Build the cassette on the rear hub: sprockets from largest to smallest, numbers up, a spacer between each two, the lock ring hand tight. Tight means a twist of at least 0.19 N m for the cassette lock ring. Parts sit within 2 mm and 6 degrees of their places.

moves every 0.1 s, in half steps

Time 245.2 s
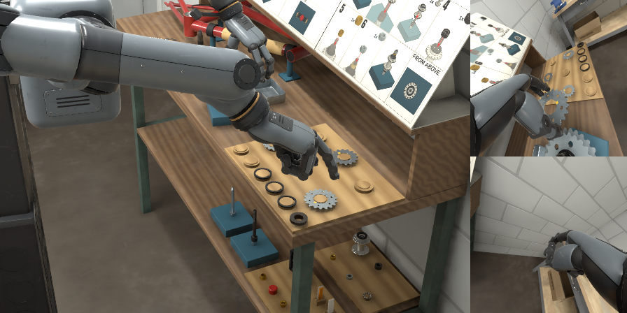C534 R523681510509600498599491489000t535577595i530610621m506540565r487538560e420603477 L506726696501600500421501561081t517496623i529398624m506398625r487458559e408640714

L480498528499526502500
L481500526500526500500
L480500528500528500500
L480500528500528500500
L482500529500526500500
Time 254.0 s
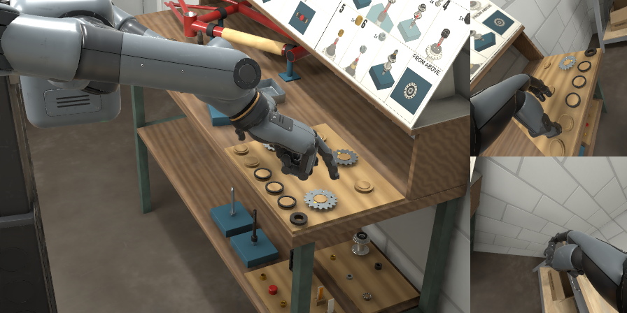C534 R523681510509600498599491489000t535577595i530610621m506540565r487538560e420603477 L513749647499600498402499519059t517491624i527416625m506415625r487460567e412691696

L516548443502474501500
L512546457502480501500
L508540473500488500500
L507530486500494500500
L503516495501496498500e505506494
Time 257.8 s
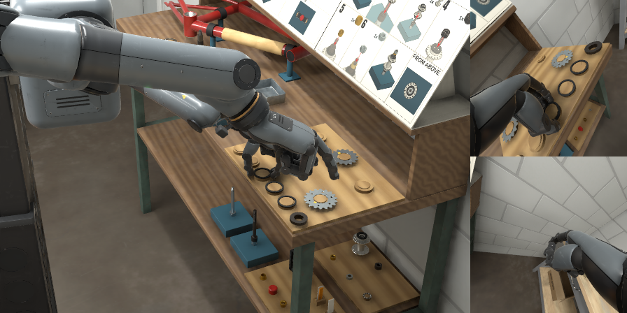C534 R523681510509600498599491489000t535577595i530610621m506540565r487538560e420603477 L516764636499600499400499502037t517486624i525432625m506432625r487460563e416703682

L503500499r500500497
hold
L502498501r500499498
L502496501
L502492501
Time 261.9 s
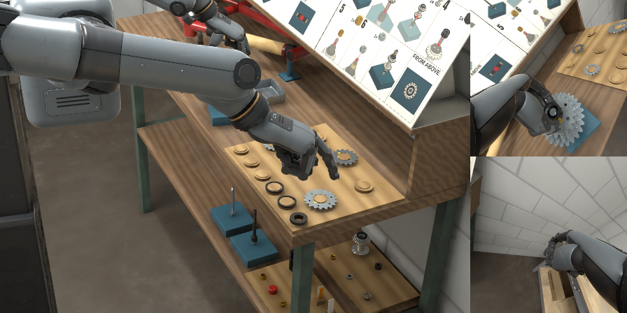C534 R523681510509600498599491489000t535577595i530610621m506540565r487538560e420603477 L495731713499600499400499502037t517486624i525432625m506433625r487458558e388652709

L502506496
L501506498
L499504497
L498504499
hold
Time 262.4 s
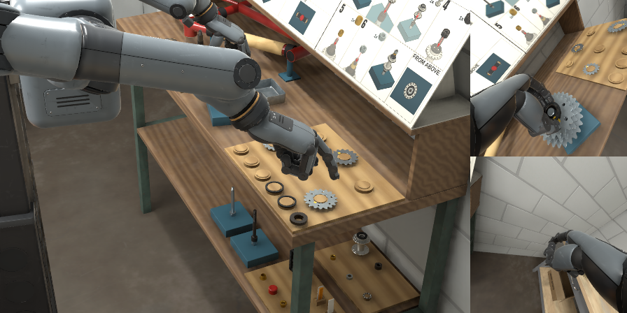C534 R523681510509600498599491489000t535577595i530610621m506540565r487538560e420603477 L495732712499600499400499502037t517486624i525432625m506433625r487458558e388654709

L500502500
L500502500
L500502500
L499502497
L501502498
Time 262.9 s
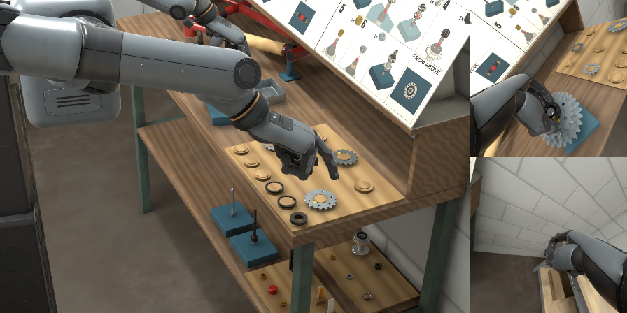C534 R523681510509600498599491489000t535577595i530610621m506540565r487538560e420603477 L495733712499600499400499502037t516486624i525432625m506432625r487458558e388654709

hold
hold
hold
L500500500
L500502500
hold
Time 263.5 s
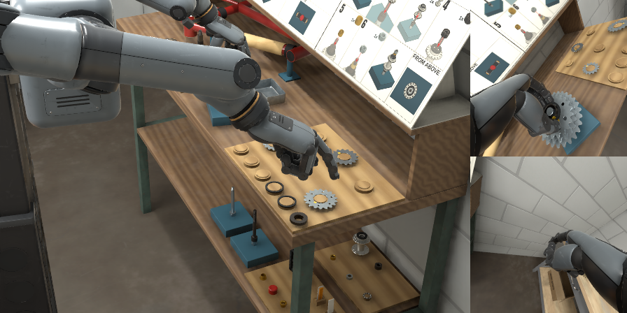C534 R523681510509600498599491489000t535577595i530610621m506540565r487538560e420603477 L495733712499600499400499502037t516486624i525432625m506432625r487458558e388654709

hold
hold
Lt500496500i500502500m500502500
Lt499500500i500501500m500501500
Lt500501500i500499500m500499500
Lt500501500i500498500m500498500
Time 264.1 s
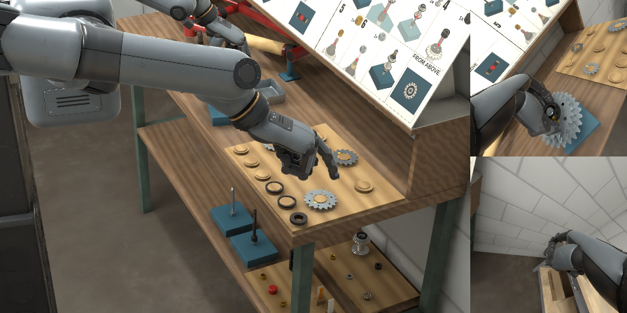C534 R523681510509600498599491489000t535577595i530610621m506540565r487538560e420603477 L495733712499600499400499502039t516488624i525432625m506432625r487458558e388654709

Lt501502500i500497500m500497500
Lt501503500i500497500m500497500
Lt501505500i501490500m500490500r500501503
Lt500502500r500501505
Lt500499500i501493499r500502506
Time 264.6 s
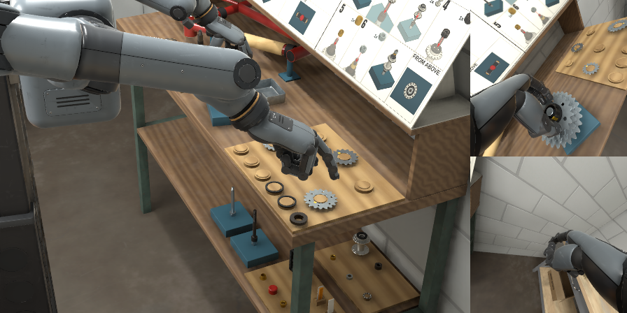C534 R523681510509600498599491489000t535577595i530610621m506540565r487538560e420603477 L495733712499600499400499502053t517492624i526422625m506422625r487459560e388654709

Lt500496500i500498499r500501505
Lt500499500i500496500m500496500r500500504
L500498500m500496499
L500492500t500504500i500495500m500494499
L500484500t500504500i500496500m500495500r500500501
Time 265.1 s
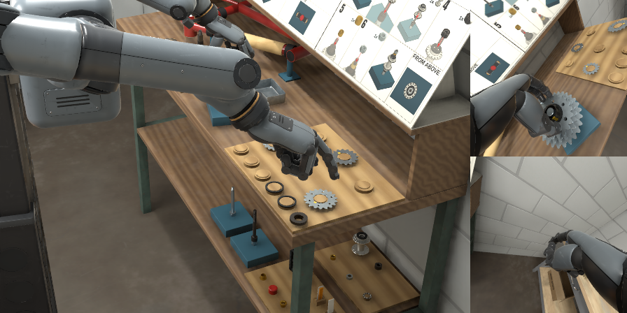C534 R523681510509600498599491489000t535577595i530610621m506540565r487538560e420603477 L495733712499600499400499502058t517490624i527416625m506416624r487460566e388654709

L499476497m500497500
L499468497
L501472498
L500488500
hold
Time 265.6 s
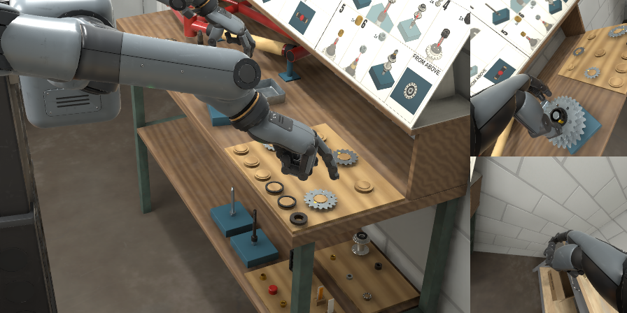C534 R523681510509600498599491489000t535577595i530610621m506540565r487538560e420603477 L495726712499600499400499502063t517493624i527414625m506413624r487460567e388650709

hold
hold
L506500487500498500500i500499500m500499500
L516500472500494500500t500502500i500498500m500498500
L525500457500492500500
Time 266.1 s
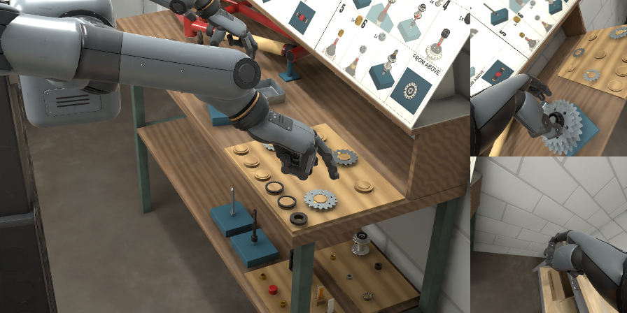C534 R523681510509600498599491489000t535577595i530610621m506540565r487538560e420603477 L497727708499600499400499499066t517494624i527412625m506412624r487460567e388652709

L534502443500490500500t500502500i500498500m500498500
L540504430500488500500
L542508425500486500500t500502500i500498500m500498500
L542510420500486500500
L540510420501486498500t500503500i500498500m500498500
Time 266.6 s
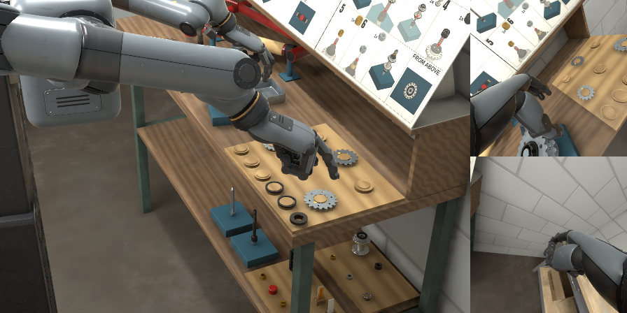C534 R523681510509600498599491489000t535577595i530610621m506540565r487538560e420603477 L508729688499600499401498487070t517496624i527410625m506410624r487460567e396670707

L539514419501486498500
L539520419500486500500t500502500i500498500m500498500
L538526421500486500500
L538530425500486500500t500502500i500498500m500498500
L537532427498488499500
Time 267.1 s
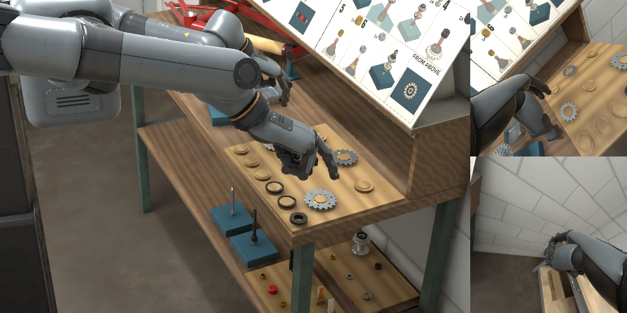C534 R523681510509600498599491489000t535577595i530610621m506540565r487538560e420603477 L518735666499600499404498474076t516500624i528407625m506407624r487460567e410689697

L537532427498488499500t500502500i500498500m500498500
L537532427500486500500e557544454
L540530426501486498500t500502500i500497500m500498500
L541528424501486498500m500498500
L540526421500486500500t501502500i500498500m500497500
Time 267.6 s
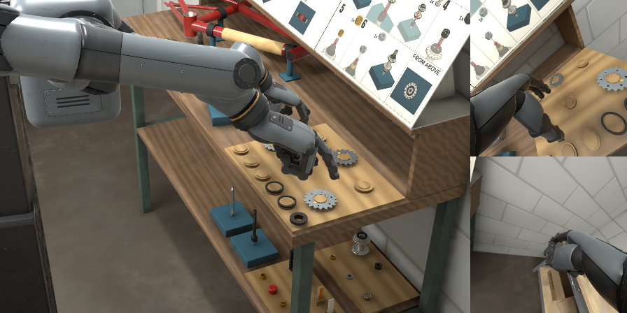C534 R523681510509600498599491489000t535577595i530610621m506540565r487538560e420603477 L529743645499600498408499461082t516502624i528404625m506404624r487460567e426701683

L538524421500488500500m500498500
L538522421500488500500t500502500i500498500m500498500
L540522421500486500500e560512438
L541522422500486500500t500502500i500498500m500498500
L540526426500486500500
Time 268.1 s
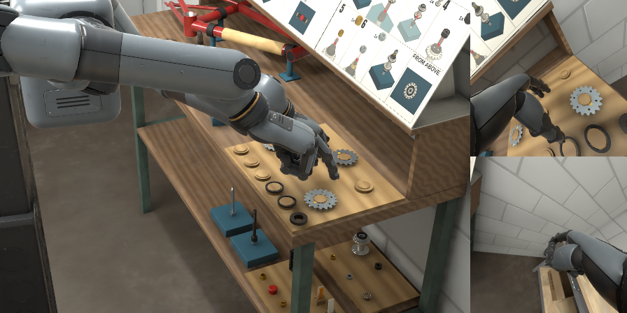C534 R523681510509600498599491489000t535577595i530610621m506540565r487538560e420603477 L539750624499600498414498450088t517505624i528401625m506401624r487460567e442706665

L536530429500488500500t500502500m500498500e551496435
L529534439499490497500t500501500m500499500e549486457
L522536453499492497500
L515534469500494500500e526490473
L509526480500496500500
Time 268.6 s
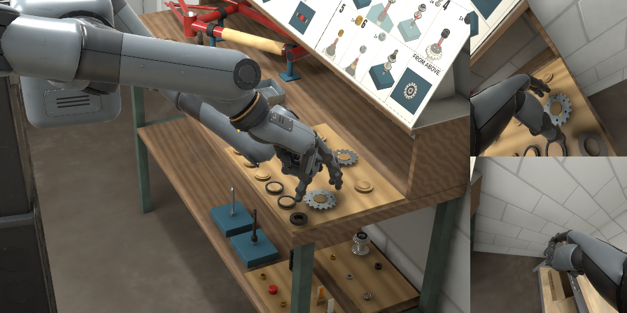C534 R523681510509600498599491489000t535577595i530610621m506540565r487538560e420603477 L546759610499600499418499443089t517506624i528401625m506400625r487460567e453703652

L504514491
hold
hold
hold
L501506503t500502500i500498500m500498500
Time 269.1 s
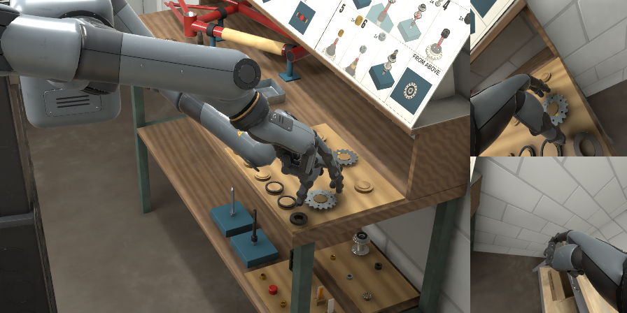C534 R523681510509600498599491489000t535577595i530610621m506540565r487538560e420603477 L546760609500600498418499442090t517506624i528401625m506400625r487460567e454703650

L500512504
L501512503
L501512503
L500510500
L500508500
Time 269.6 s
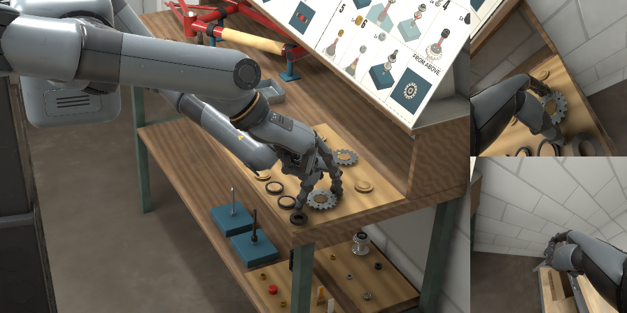C534 R523681510509600498599491489000t535577595i530610621m506540565r487538560e420603477 L546763610500600498418499442093t516508623i529399625m506399625r487460567e454703650

hold
hold
Lt500496500i500501499m500503500
Lt500494500i500503499m500505500
Lt500494500i500503499m500505500
Lt500495500i500505500m500506500
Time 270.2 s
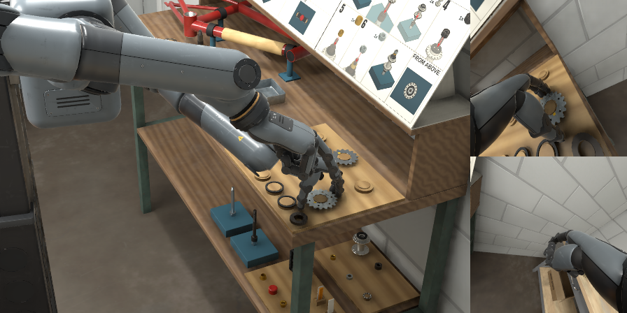C534 R523681510509600498599491489000t535577595i530610621m506540565r487538560e420603477 L547764610500600499418499442085t517503624i528402624m506401624r487460567e454703650

Lt500495500i499506500m500506500
Lt500495500i499506500m500506500
Lt500495500i499506500m500506500
Lt500495500i500501500m500501500
Lt500495500
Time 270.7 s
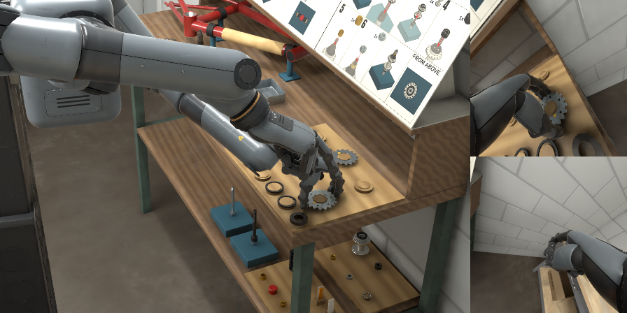C534 R523681510509600498599491489000t535577595i530610621m506540565r487538560e420603477 L547764610500600499418499442072t517496623i528408624m506408624r487460567e454703650

Lt500498500i500503500m500502500
Lt500495501i499506501m500504501r500500498
Li499507501r500500497
Lt500495500m500505500
Lr500500497
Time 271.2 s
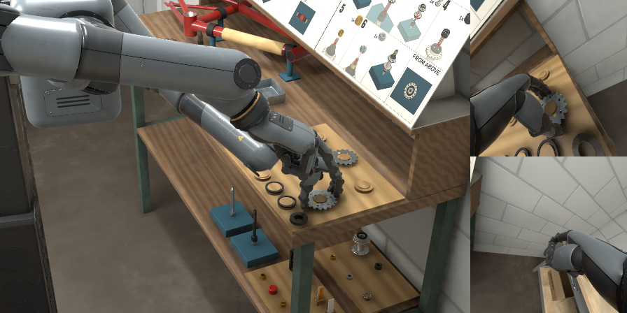C534 R523681510509600498599491489000t535577595i530610621m506540565r487538560e420603477 L547764610500600499418499442070t516495624i528408625m506408624r487460564e454703650

L498502499i500505500m500504500r500500497
Lt501495500r500500497
Lr500500497
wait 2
Lm500503500r500499499
L499502502
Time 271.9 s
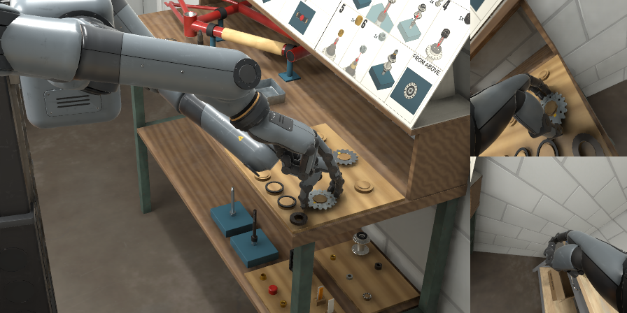C534 R523681510509600498599491489000t535577595i530610621m506540565r487538560e420603477 L547764610500600499418499442070t517495624i528408624m506408624r487459559e454703650

L501502503
L501500503
hold
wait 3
L500498500
hold
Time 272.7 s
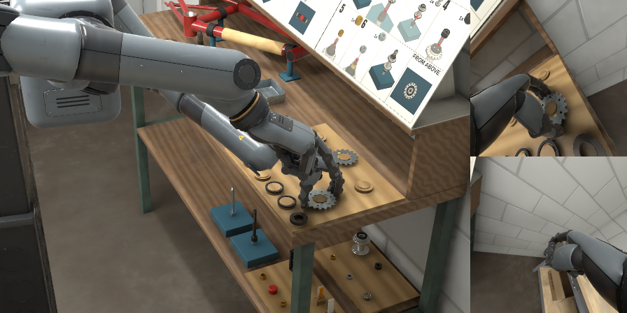C534 R523681510509600498599491489000t535577595i530610621m506540565r487538560e420603477 L547764610500600498418499442070t517495624i528409624m506409624r487459559e454703650

L500498500
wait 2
L500498500
L500496500
hold
L500496500
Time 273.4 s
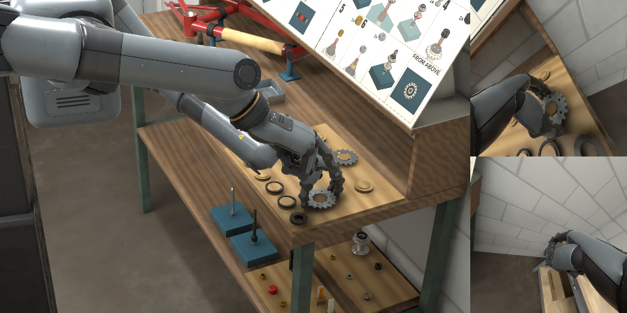C534 R523681510509600498599491489000t535577595i530610621m506540565r487538560e420603477 L547763610500600498418499442070t517495624i528409624m506409624r487459559e454703650

L500494500
L500494500
L500494500
L499494502
hold
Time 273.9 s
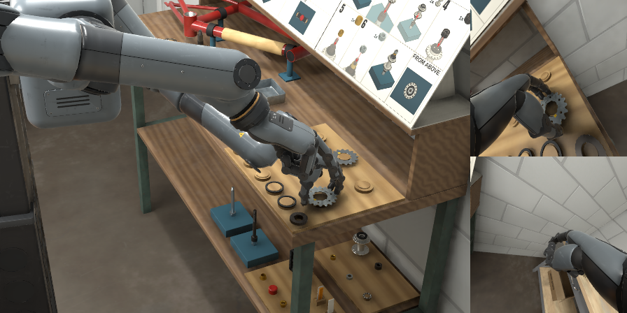C534 R523681510509600498599491489000t535577595i530610621m506540565r487538560e420603477 L547762611500600498418499442070t517495624i528409624m506409624r487459559e454703651

L500498500
hold
hold
L498490504
L496480509500502500500t499494500
L490470517
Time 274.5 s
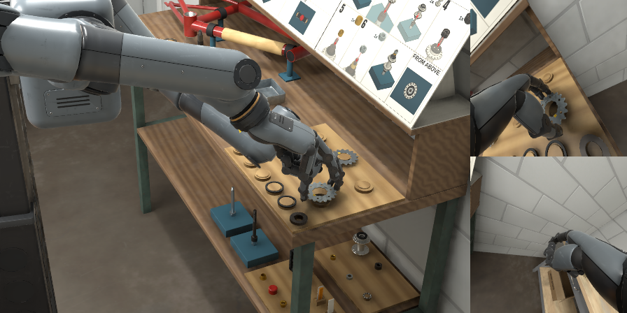C534 R523681510509600498599491489000t535577595i530610621m506540565r487538560e420603477 L547759611500600498418499443070t517495623i528409624m506409624r487459559e453703652

L485464526500504500500
L481462535500506500500
L476462542500508500500e476500551
L473464547499508502500
L472468549499508502500
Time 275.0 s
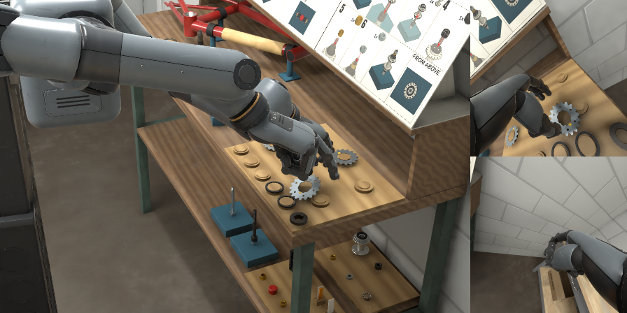C534 R523681510509600498599491489000t535577595i530610621m506540565r487538560e420603477 L540748623499600498415498448062t516490623i527412625m506411624r487459559e447704664

L474474550500508500500t501495500i500504500m500504500
L475476552500508500500t501495500i500504500m500504500
L473478552501510503500t501497500i500505500m500504500r500501508
L472478553501510503500t500497500i499505500m500505500
L472478553500508500500t500497500i500505500m500505500e463484549
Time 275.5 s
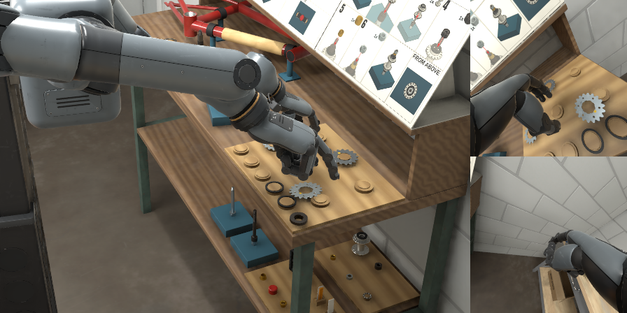C534 R523681510509600498599491489000t535577595i530610621m506540565r487538560e420603477 L533742637499600498410498456051t517485624i527419625m506417624r487460566e437703676

L471480552500508500500t500497500i500505500m500505500
L471482552500510500500t500497500i500505500m500505500
L470484554500510500500t500497500i500505500m500505500
L471482552499510502500t500497500i500505500m500505500
L470478550501508503500t500497500i500505500m500505500
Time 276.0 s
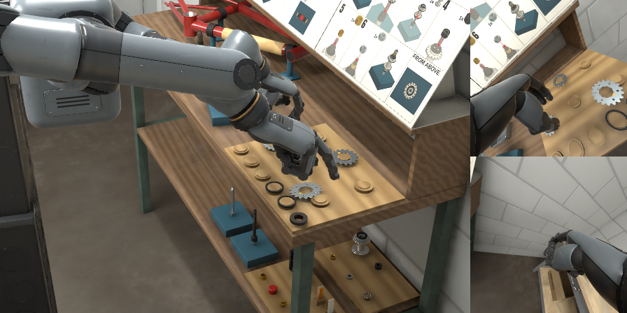C534 R523681510509600498599491489000t535577595i530610621m506540565r487538560e420603477 L525736651499600498407498464039t517481624i526427625m506425624r487460567e426697688

L472478549502508501500t500496500i500505500m500505500
L472480549500510500500t500496500i500505500m500505500e461466539
L474480550500510500500t500496500i500505500m500505500
L475482552500508500500t500496500i500505500m500505500
L475482552499508502500t500496500i500505500m500505500
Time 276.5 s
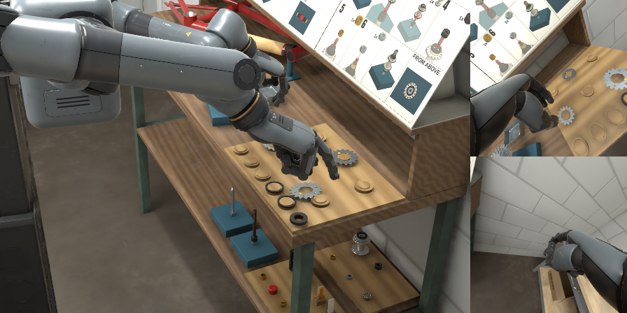C534 R523681510509600498599491489000t535577595i530610621m506540565r487538560e420603477 L519732664499600499404498471027t517476624i525434625m506432625r487460567e415688698

L473484552499510502500t500496500i500505500m500505500
L471484552500510500500t500496500i500505500m500505500
L470484554500508500500t500496500i500505500m500505500
L472486555502508501500t500495500i500505500m500505500
L472490555502510501500t500495500i500505500m500505500
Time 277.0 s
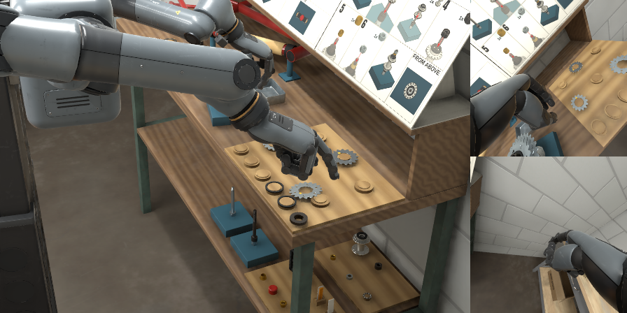C534 R523681510509600498599491489000t535577595i530610621m506540565r487538560e420603477 L510727680498600499402498481011t517469624i524442625m506441625r487460567e403676705

L470494554500510500500t500495500i499505500m500505500
L470496554500510500500t500495500i499506500m500505500e464442516
L472498555499510502500t500495500m500505500
L471500557499508502500t500495500m500504500
L471502557500508500500t500495500m500503500
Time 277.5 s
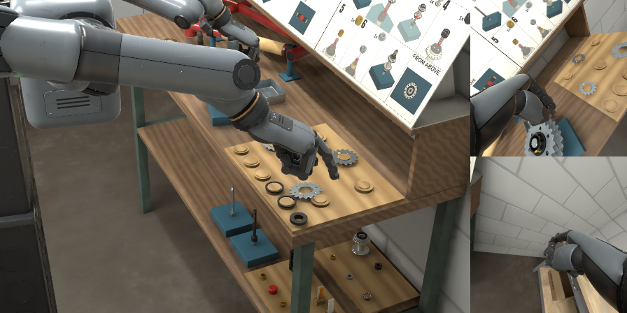C534 R523681510509600498599491489000t535577595i530610621m506540565r487538560e419604477 L502726696497600499401497490000t517462624i524448625m506448625r487460567e394661709

L469502556502510501500t500498500m500501500
L469502556502510501500t500495499i500503499m500503499r500500499
L471504552500510500500t500494498r500500497
L474512545500508500500m500503499
L480518537500506500500r500500497
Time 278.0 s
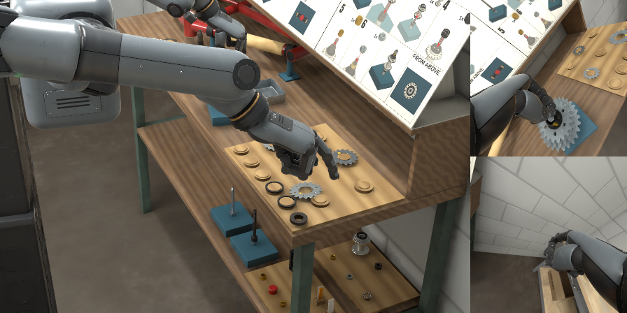C534 R523681510509600498599491489000t535577595i530610621m506540565r487538560e419604477 L495728710497600500400497499000t517459624i524448625m506450624r487460564e389649710

L487520523r500500497
L494518513m500501499r500500497
L495512506501502503500r500499498
Lt501494498i500505498m500501499r500499498
Li500503498
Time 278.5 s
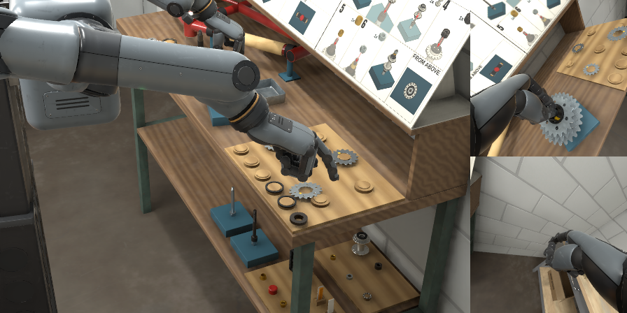C534 R523681510509600498599491488000t535577595i530610621m506540565r487538560e419604477 L494730712498600500400498501000t517460623i524449625m506450624r487459560e389647710

hold
Li500505499m500502499r500500499
L496504503t501494498
L498496504
L502486501t501498499i500501499m500498500r500500501
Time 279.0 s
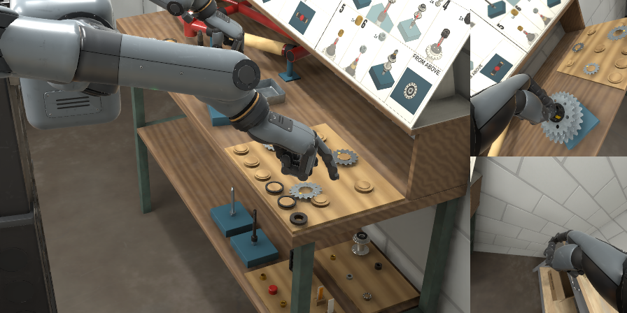C534 R523681510509600498599491489000t535577595i530610621m506540565r487538560e419604477 L494729712497600500400497501000t517460623i524450625m506451624r487459559e389647710

L502476496t500499500i500498500m500497501r500501505e500480500
Re503494499 L502476490t500506500i501490500m500490501r500502507
L507480486t500511500i502484501m500485501r500500506
L505490489t501515500i502483500m500483500r500500503
L503494499i501487499
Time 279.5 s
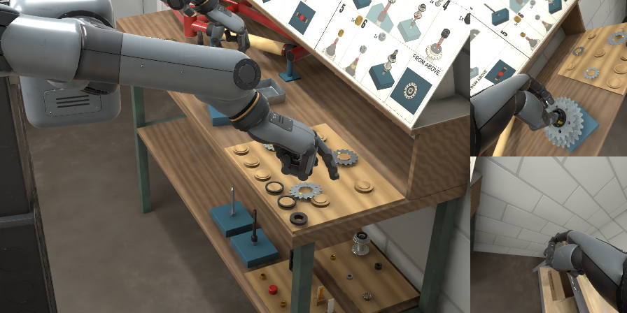C534 R523681510509600498599491489000t535577595i530610621m506540565r487538560e420603477 L495724710497600500400497501018t517471624i525436625m506435625r487460566e389644710

Lt500506500
hold
Li500499500
Lt500504501i501495502m500504498
Lt500515502i502484503m500516487
Lt500527500i502474501m500525469
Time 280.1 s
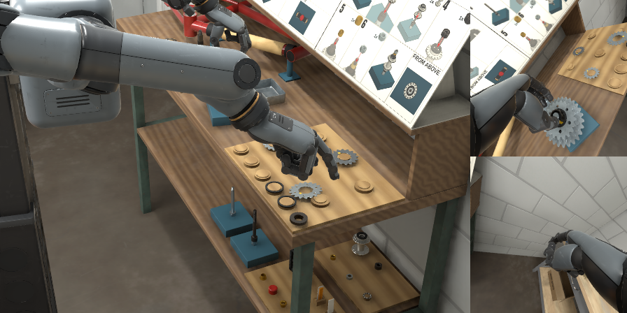C534 R523681510509600498599491489000t535577595i530610621m506540565r487538560e420603477 L495724710497600500400497501033t517479624i526426626m506433623r487460567e389644710

Lt500530497i503472497m500519463
Lt500522496m500509471
Lm500502482
Lm500501491
Lm500500495
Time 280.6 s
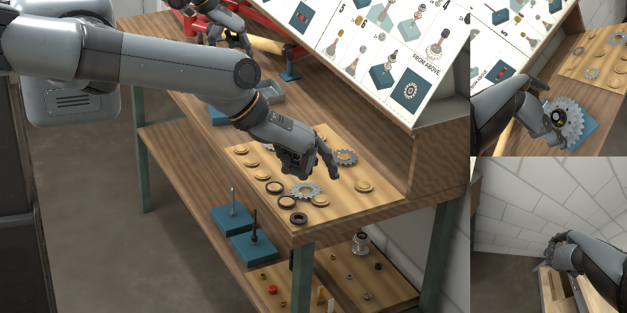C534 R523681510509600498599491489000t535577595i530610621m506540565r487538560e420603477 L495724710497600500400497501070t517512622i529395624m506456577r487460567e389644710

hold
hold
L508502488500496500500t500491503i499506502
L516502472500494500500t500487503i499510503m500500498r500500498
L525504457500490500500t500492501i499508501m500501500r500500501
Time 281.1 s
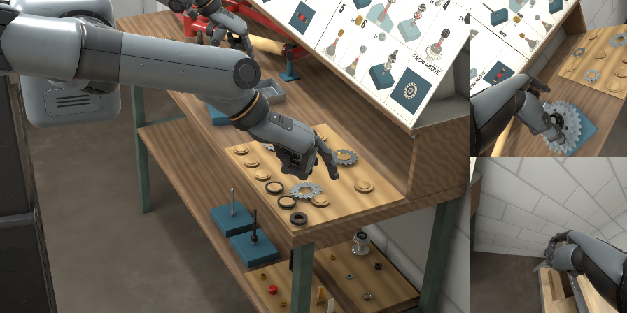C534 R523681510509600498599491489000t535577595i530610621m506540565r487538560e420603477 L497725708497600500400497498061t517506624i528400625m506456575r487460566e390646710

L533506445499488497500t500496501i500503501m500500499r500500499
L540508435499486497500t500502499i500498499m500500501r500500501
L542510429500484500500t500497499i500501499
L545512428500484500500t500498499
L545516428501484498500t500496500i500503500
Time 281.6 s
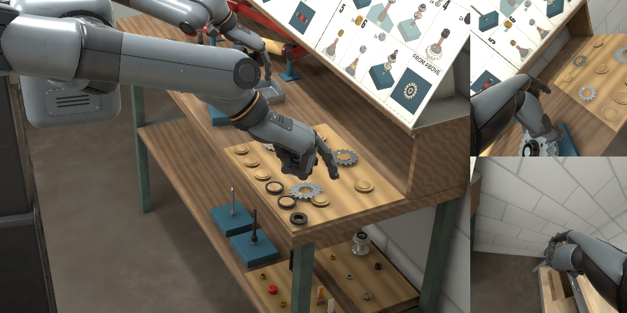C534 R523681510509600498599491489000t535577595i530610621m506540565r487538560e420603477 L508728688497600499401497483053t517500623i528405625m506456575r487460567e398666709

L542522429501484498500t500496499i499504500
L541526429499486497500t500494496i499505500
L542528429499486497500t500495495
L543530432500484500500t500495493i500504496
L544530430500486500500i500504494
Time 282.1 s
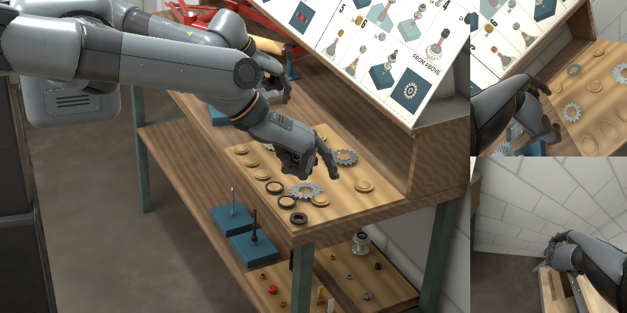C534 R523681510509600498599491489000t535577595i530610621m506540565r487538560e420603477 L520735668498600499405498469041t517492617i527413623m506456575r487460567e413687699

L543530428501486498500t500496494i500504493
L541528429501484498500i500504493e560544453
L540526430501484498500t500496494i500505493
L541524433501486498500i500505493
L543524432498486499500t500498499i500502500m500500499
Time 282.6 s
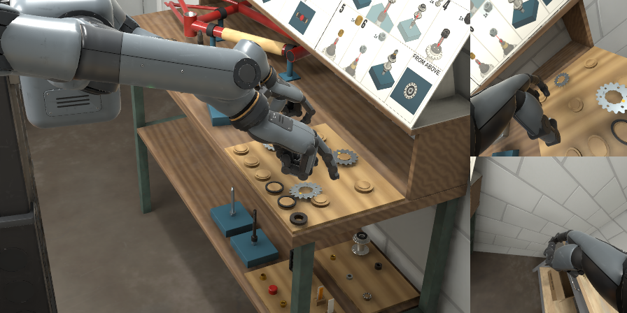C534 R523681510509600498599491489000t535577595i530610621m506540565r487538560e420603477 L531743649499600499410499455032t517486609i527421611m506456575r487460567e429699685

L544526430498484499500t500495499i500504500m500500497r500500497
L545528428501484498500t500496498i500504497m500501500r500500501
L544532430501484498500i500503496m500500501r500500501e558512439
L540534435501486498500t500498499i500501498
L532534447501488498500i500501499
